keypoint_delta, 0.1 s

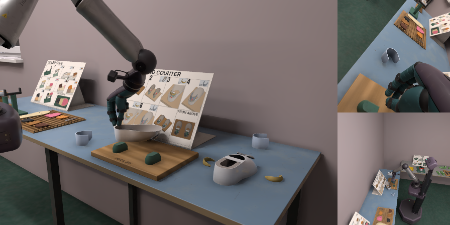R -174 264 916, -1 100 -1, -77 0 64, 0, tips 15 41 124, 24 54 125, 6 53 125, -10 40 66, -21 39 60. Base. Camera 1160, 0 24 97, 100 0 0

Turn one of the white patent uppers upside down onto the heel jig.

R472495529548495495529497544t500488500i500512500m500513500r500500500l500500500 B500500500
